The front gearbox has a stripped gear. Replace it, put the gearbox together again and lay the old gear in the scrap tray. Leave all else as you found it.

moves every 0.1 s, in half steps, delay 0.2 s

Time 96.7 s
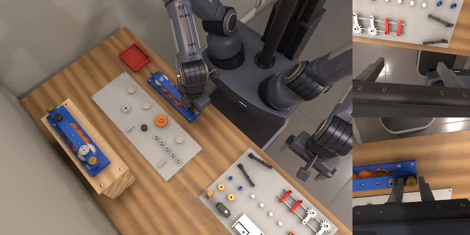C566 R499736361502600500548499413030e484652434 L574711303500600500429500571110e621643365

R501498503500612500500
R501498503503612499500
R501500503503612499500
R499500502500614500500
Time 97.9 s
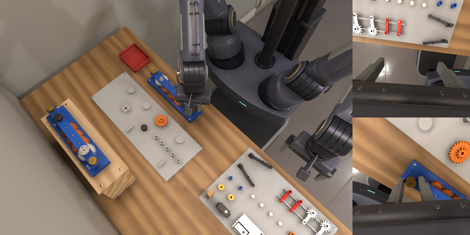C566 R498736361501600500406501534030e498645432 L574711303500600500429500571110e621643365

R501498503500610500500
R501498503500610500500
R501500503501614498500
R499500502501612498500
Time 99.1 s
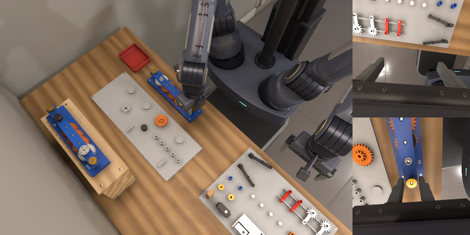C566 R499736361501600500579499561030e511642430 L574711303500600500429500571110e621643365

hold
R501498503500500500487
hold
hold
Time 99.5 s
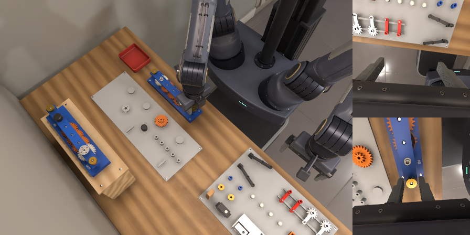C566 R499736361501600500580499561030e511642430 L574711303500600500429500571110e621643365

hold
R499498502500496500500
R499498502499464502500
R499498502497422501500
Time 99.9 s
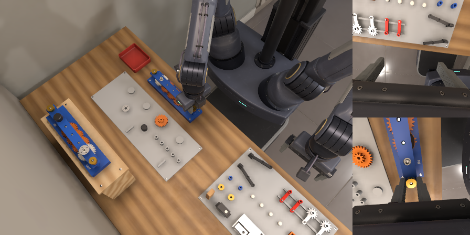C566 R499736361501600500579499561021e511642429 L574711303500600500429500571110e621643365

R499498502498396499500
R499498502498390499500
R501498503497390501500
R501498503497388501500
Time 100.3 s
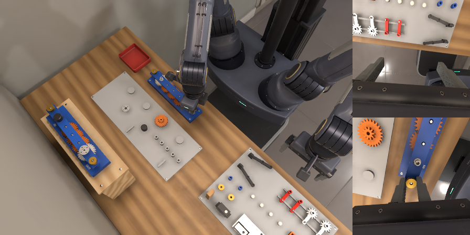C566 R499736361501600500525500597021e507643431 L574711303500600500429500571110e621643365

R501498503499388502500
R501496503499390502500
R501496503497388501500
R501496503498388499500
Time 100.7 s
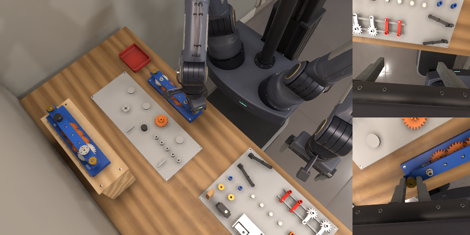C566 R499736361500600499447501585021e502644432 L574711303500600500429500571110e621643365

R501496503500390500500
R501496503499390502500
R501496503497386501500
R501496503498390499500
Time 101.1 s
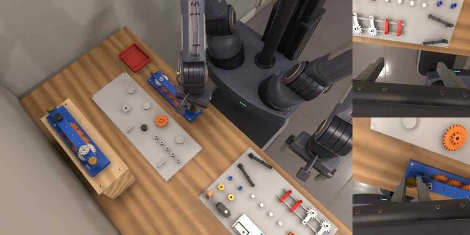C566 R499736360501600499402501521021e497645433 L574711303500600500429500571110e621643365

R501496503500390500500
R499496502499388502500
R499496502499388502500
R499496502497388501500
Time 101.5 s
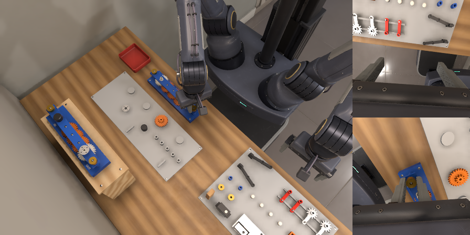C566 R499736360501600499417501444021e493647433 L574711303500600500429500571110e621643365

R499494502497390501500
R499494502499388502500
R499494502499388502500
R501496503497388501500
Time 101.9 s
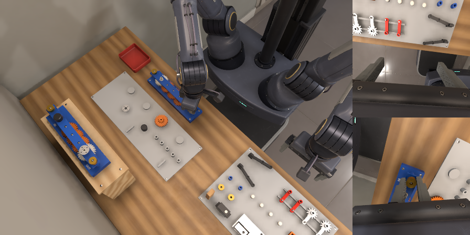C566 R499736361501600500493500400020e488649433 L574711303500600500429500571110e621643365

R501496503498390499500
R501496503500388500500
R501496503497390501500
R501496503497390501500
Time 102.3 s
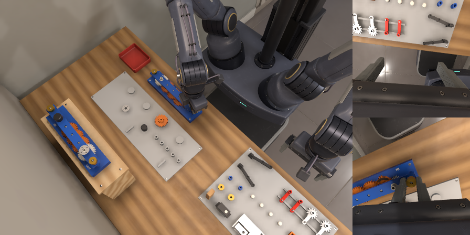C566 R499736361501600500567499426020e483652433 L574711303500600500429500571110e621643365

R501496503500424500500
R501496503500466500500
hold
hold
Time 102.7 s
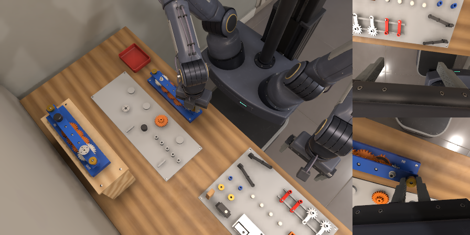C566 R499736361501600500592499461020e480654434 L574711303500600500429500571110e621643365

R501498503
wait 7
R501498503500500500510
hold
hold
hold
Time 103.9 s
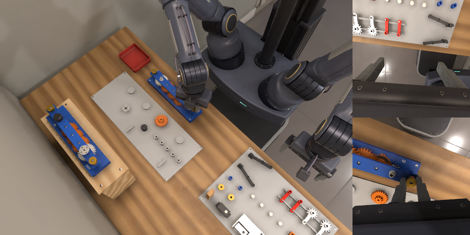C566 R499736361501600500592499461030e480654434 L574711303500600500429500571110e621643365

R499500502500504500500
R499498502500540500500
R501496503500582500500
R502496501500606500500
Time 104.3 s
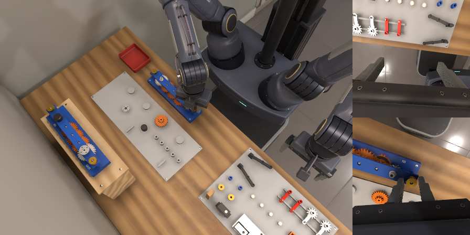C566 R498736361501600500588499452030e480654434 L574711303500600500429500571110e621643365

R501498503501610498500
R501500503501614498500
R501500503500612500500
R501500503502610501500
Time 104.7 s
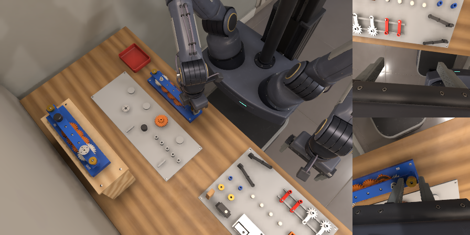C566 R499735361502600499528499404030e486651434 L574711303500600500429500571110e621643365

R501498503503612499500
R500498500501612498500
R500498500500614500500
R501500503500612500500
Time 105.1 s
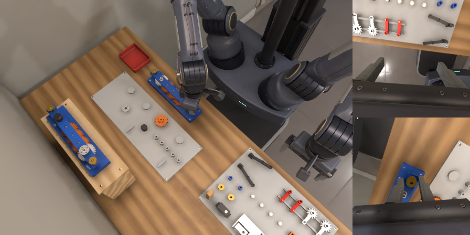C566 R499735361502600500451500413030e490648433 L574711303500600500429500571110e621643365

R501500503500610500500
R501500503501612498500
R502498501501614498500
R499498502503612499500
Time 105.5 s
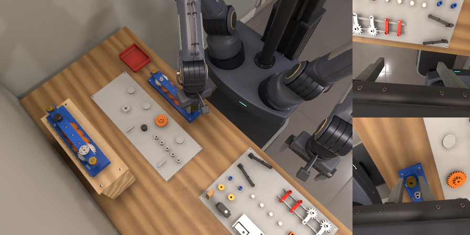C566 R499736361501600499403501476030e495646433 L574711303500600500429500571110e621643365

R499498502502612501500
R501500503500610500500
R502500504500612500500
R501500503501612498500
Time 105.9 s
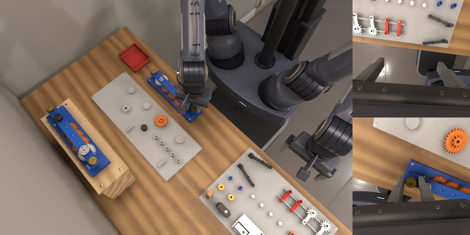C566 R498736361500600499415501553030e499645432 L574711303500600500429500571110e621643365

R500500500501610498500
R500498500500612500500
R501498503500612500500
R500500504501612498500
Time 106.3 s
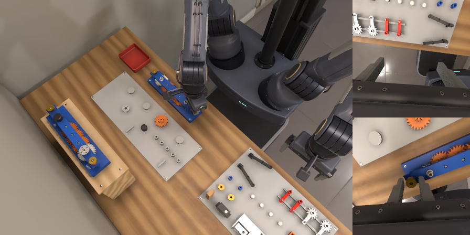C566 R499736360501600499479501598030e504644431 L574711303500600500429500571110e621643365

R501500503501612498500
R499500502502614501500
R501500503502608501500
R501500503500572500500
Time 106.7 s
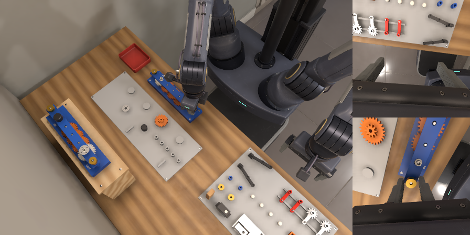C566 R499736361501600500556500583030e509643430 L574711303500600500429500571110e621643365

R499498502500530500500
R499498502
hold
R501500503498498499487
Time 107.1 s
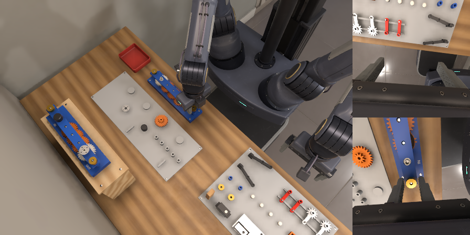C566 R498736361501600500580499560030e511642430 L574711303500600500429500571110e621643365

hold
R501498503500500500500
hold
hold
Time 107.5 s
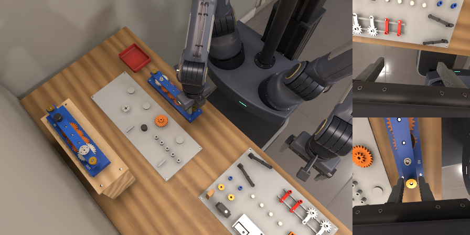C566 R499736361501600500580499561026e511642430 L574711303500600500429500571110e621643365

hold
R501498503500494500500
R501498503499460502500
R501498503499418502500
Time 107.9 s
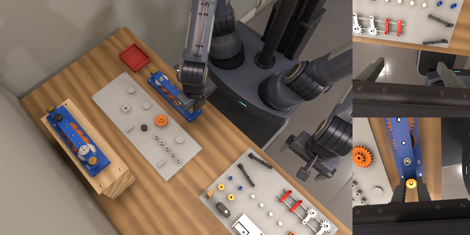C566 R499736361501600500577499564021e511642430 L574711303500600500429500571110e621643365

R501498503498394499500
R501498503498390499500
R501498503498388499500
R501498503499390502500
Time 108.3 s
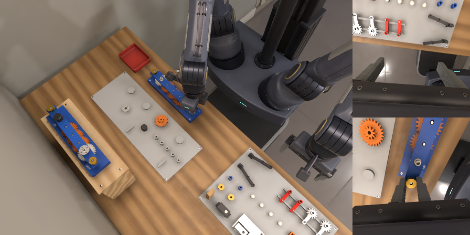C566 R498736361501600500523500597021e506643431 L574711303500600500429500571110e621643365

R501498503499388502500
R501496503498388499500
R501496503498388499500
R501496503498388499500
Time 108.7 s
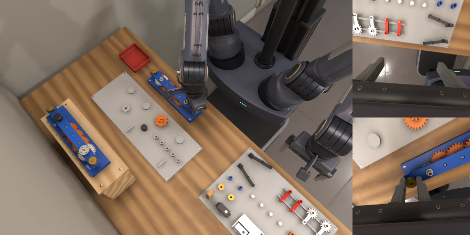C566 R498736361501600499446501584021e502644432 L574711303500600500429500571110e621643365

R501496503499388502500
R501496503499386502500
R501496503500386500500
R501496503500388500500
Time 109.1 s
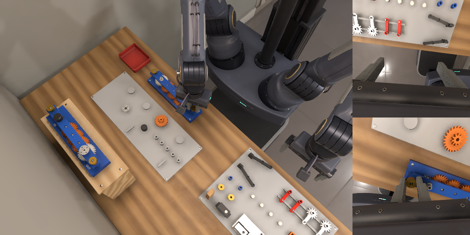C566 R499736360501600499402501519021e497645433 L574711303500600500429500571110e621643365

R500496504498388499500
R500496504498388499500
R500496504499388502500
R501496503499388502500
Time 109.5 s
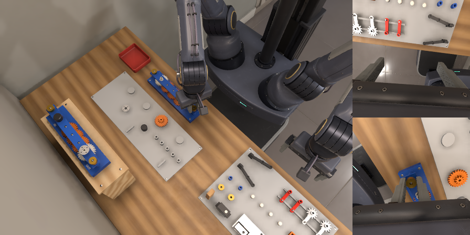C566 R499736360502600499418501443021e493647433 L574711303500600500429500571110e621643365

R501496503499388502500
R499498502500388500500
R499498502498386499500
R501498503498388499500
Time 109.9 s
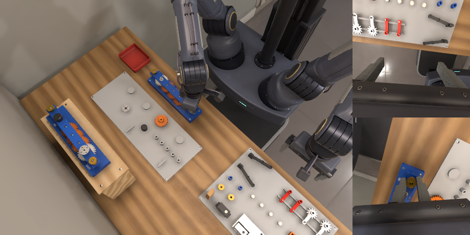C566 R499735361501600500485500401021e488649434 L574711303500600500429500571110e621643365

R501498503497388501500
R501500503499388502500
R501500503499390502500
R502498501498394499500
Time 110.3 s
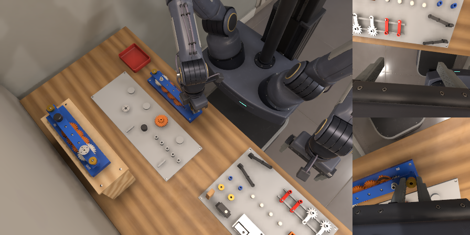C566 R499735361501600500561499421021e483652434 L574711303500600500429500571110e621643365

R500498500498430499500
R499498502500470500500
R501498503
hold
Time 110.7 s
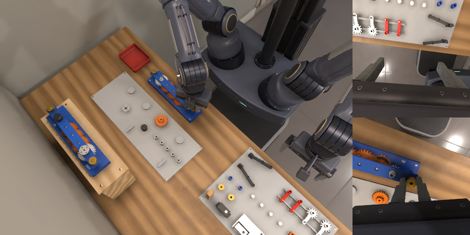C566 R499735361501600500592499461021e480654434 L574711303500600500429500571110e621643365

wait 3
R499496502
R499492502
R501488503
R501488503
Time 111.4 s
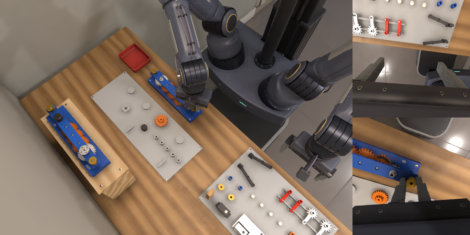C566 R499735361501600500592499461021e480654434 L574711303500600500429500571110e621643365

R502488501499500502500
R500488500
R500488500
R499490502
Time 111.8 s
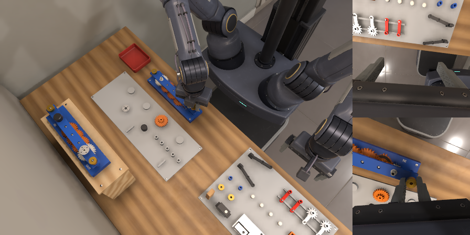C566 R499732361501600500592500461021e481653434 L574711303500600500429500571110e621643365

R501492503
R501494503
hold
hold
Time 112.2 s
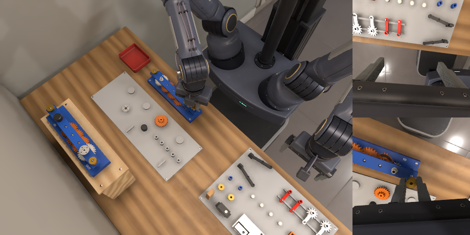C566 R498731361500600500592500461021e481653435 L574711303500600500429500571110e621643365

hold
R493498500500508500500
R482496499500518500500
R474492497500528500500
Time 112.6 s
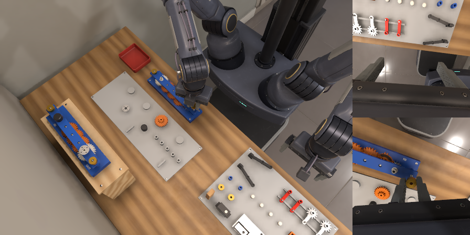C566 R498730360500600500591500460021e481653435 L574711303500600500429500571110e621643365

R470492496500534500500
R464494498500538500500
R462498499500538500500
R461500500500538500500
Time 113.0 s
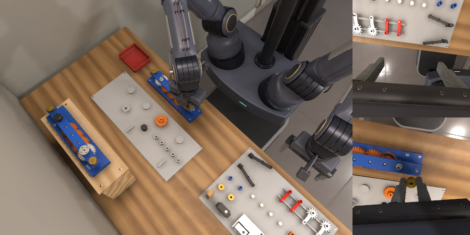C566 R492729359501600500580500440021e481653435 L574711303500600500429500571110e621643365

R461504503499536502500
R461504503499536502500
R461504503500536500500
R461506503500536500500
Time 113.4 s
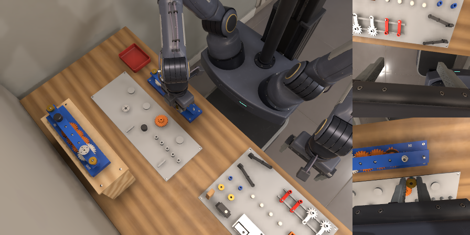C566 R483730359500600500561500420021e481653436 L574711303500600500429500571110e621643365

R460506502500536500500
R461506500500536500500
R460506502500536500500
R461506503500536500500
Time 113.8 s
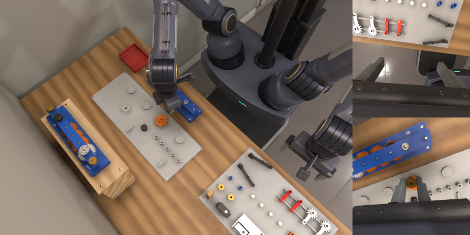C566 R475732359501600500538500407021e479654435 L574711303500600500429500571110e621643365

R463504504500536500500
R461504503499538502500
R460504502499538502500
R460504502500536500500
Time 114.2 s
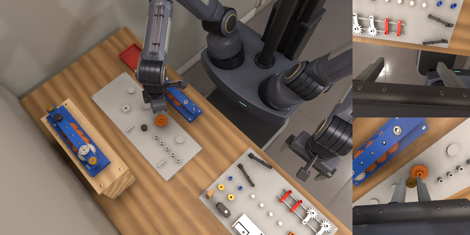C566 R467733360501600500511500401021e478655435 L574711303500600500429500571110e621643365

R460506502500536500500
R462506501500536500500
R461506503500536500500
R461504503500536500500
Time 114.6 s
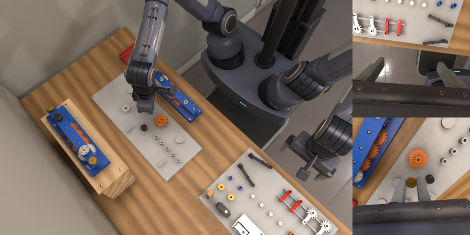C566 R458734360501600500485500401021e477656433 L574711303500600500429500571110e621643365

R461504503500536500500
R460504502500538500500
R460504502499536502500
R462504501499536502500
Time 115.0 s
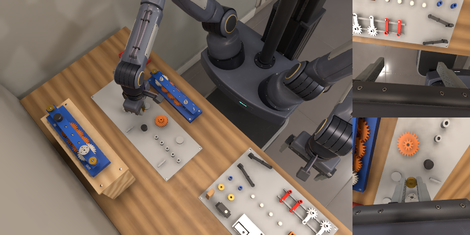C566 R450736360501600500459500409021e475658432 L574711303500600500429500571110e621643365

R465510501500536500500
R472528500500538500500
R481544501500536500500
R493546500500528500500
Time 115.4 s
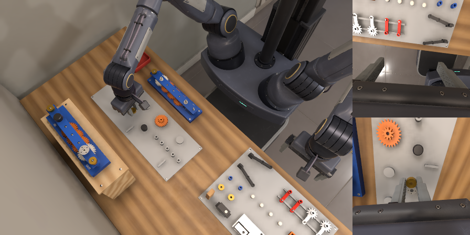C566 R442739360501600499437500422021e474660429 L574711303500600500429500571110e621643365

R497538501500518500500
R499526502500510500500
R501516503
R501508503
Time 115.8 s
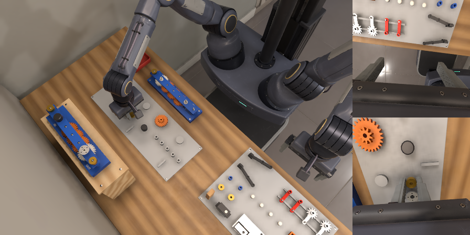C566 R441747359501600500426500433021e472662427 L574711303500600500429500571110e621643365

R501504503
hold
hold
hold
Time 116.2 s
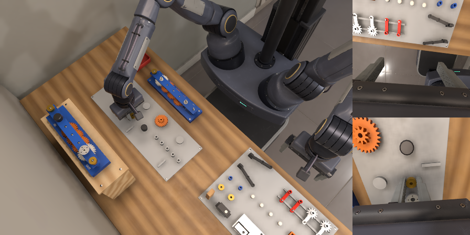C566 R441748360501600500426500433021e472663427 L574711303500600500429500571110e621643365

hold
hold
R502500501
hold
hold
R502502501
hold
hold
R502498501
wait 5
R499498502500500500514
R499498502500500500511
hold
hold
hold
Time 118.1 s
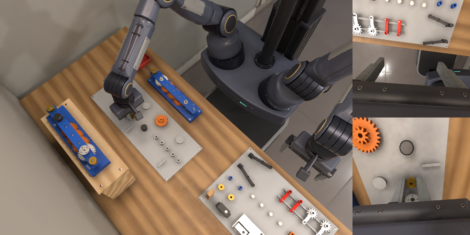C566 R441748360501600500426501433021e472663426 L574711303500600500429500571110e621643365

hold
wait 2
R502480504
R503460506499502502500
R507454516499510502500
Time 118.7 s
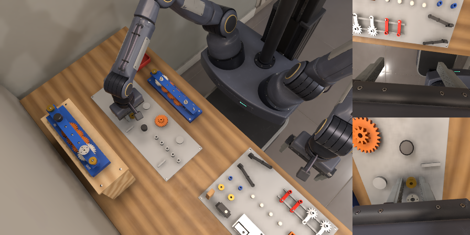C566 R441748360501600500426501433032e472662427 L574711303500600500429500571110e621643365

R514462529500520500500
R519470539500528500500
R522478545500534500500
R524480551500536500500
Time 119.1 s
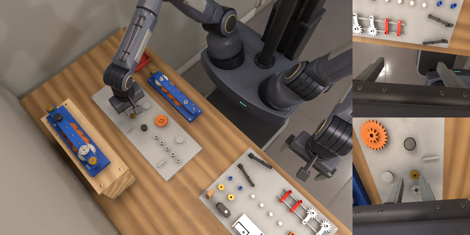C566 R443740364500600499420500441032e476657432 L574711303500600500429500571110e621643365

R523482552501536498500
R522482550501536498500
R524482551500536500500
R525484549500534500500
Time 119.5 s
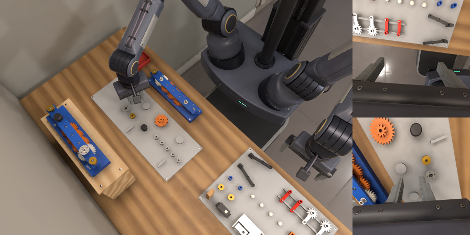C566 R447736374500600499407500463032e482651441 L574711303500600500429500571110e621643365

R525484549500534500500
R523482548501536498500
R522482550501536498500
R521484547500534500500
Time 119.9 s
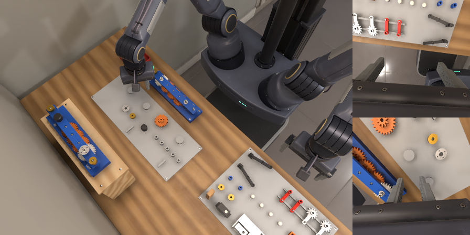C566 R452733384500600499401500488032e489647450 L574711303500600500429500571110e621643365

R522486545500534500500
R522492542500536500500
R522500538501536498500
R521506535501536498500
